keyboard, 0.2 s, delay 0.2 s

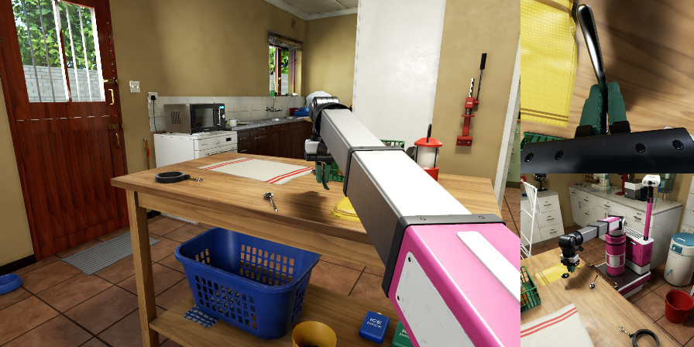R 171 216 852, 0 100 0, -100 0 4, 7. Camera 1186, 0 23 97, 100 1 0

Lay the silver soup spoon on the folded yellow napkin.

> d43 f2 s14 e10 x7
